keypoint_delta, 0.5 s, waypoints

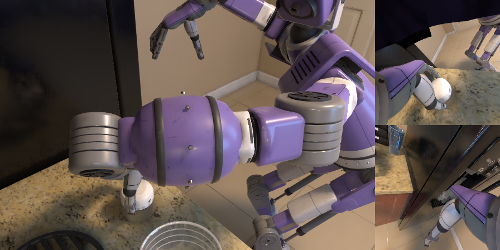R -20 322 772, 0 100 0, -100 0 3, 96, tips 15 -12 123, 21 106 124, 4 106 125, -13 107 122. L -90 445 414, 0 100 0, -4 0 -100, 58, tips 13 -10 124, 25 -83 126, 5 -83 125, -10 -43 56. Camera 497, 1 57 82, 100 -1 0

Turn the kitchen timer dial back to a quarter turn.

R500500500 L500495500499500466502500533t502518500i499483500m501479500r500501505
